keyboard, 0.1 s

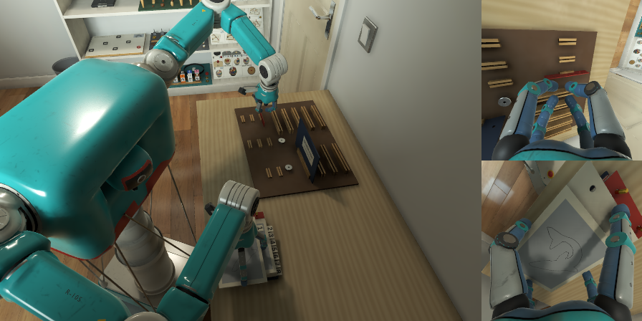R -5 717 350, 0 100 -1, 99 1 14, 112, tips 0 -64 123, 87 0 116, 0 61 124, -85 0 117. L 82 688 898, -7 94 33, -81 -25 54, 20, tips 0 16 123, 17 0 123, 0 -17 123, -16 0 123. Base. Camera 1549, 0 74 67, 100 0 0

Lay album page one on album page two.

R> x15 L> d1 f6 w2
